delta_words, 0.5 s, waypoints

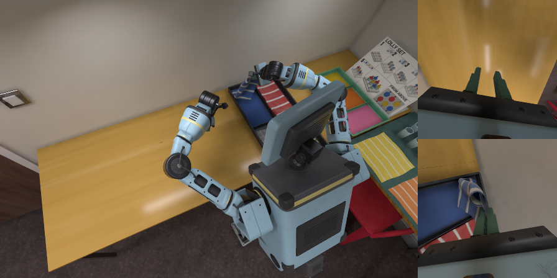R 294 917 885, -25 80 55, -32 -60 73, 3. L 30 943 568, 0 100 0, 16 0 -99, 30. Base. Camera 1943, 4 89 46, 100 -4 0

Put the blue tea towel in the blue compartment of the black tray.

R right 61 down 131 near 129 tipnear 9 tipright 4 close 3 L right 0 B500500500
